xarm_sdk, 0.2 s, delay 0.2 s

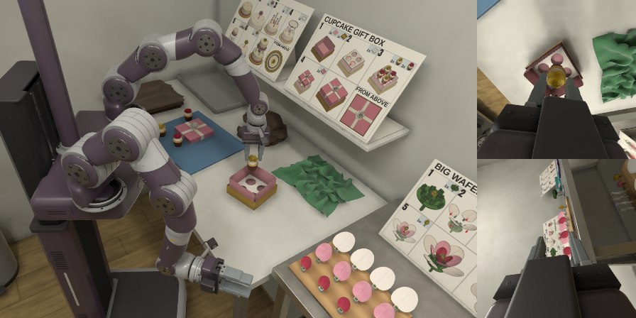R 437 -339 119, 93 -37 0, 0 0 -100, 47. L 500 173 150, 0 0 -100, 100 1 0, 38. Base. Camera 338 -878 983, 8 78 -62, 100 -6 5
right.set_servo_cartesian([437.1, -339.0, 119.4, -90.2, -0.1, -112.0])
right.set_gripper_position(430)
left.set_servo_cartesian([500.2, 173.5, 150.0, -179.8, -0.1, 90.5])
left.set_gripper_position(347)
base.move(0.0, 0.0, 0.0)

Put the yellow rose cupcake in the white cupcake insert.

right.set_servo_cartesian([437.4, -339.3, 119.1, -90.2, -0.1, -112.0])
left.set_servo_cartesian([501.8, 174.9, 122.9, -180.0, -0.2, 90.2])
left.set_gripper_position(316)
base.move(0.0, -0.1, 0.0)
